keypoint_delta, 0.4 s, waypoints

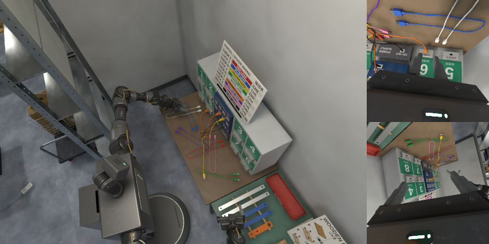R 116 1322 205, -3 57 82, -100 0 -4, 110. L -137 1485 969, 66 74 13, -19 0 98, 28. Base. Camera 1643, -9 86 49, 100 10 0

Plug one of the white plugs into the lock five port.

R504502501500501500500500500 L504501501499502499499502499 B560500500
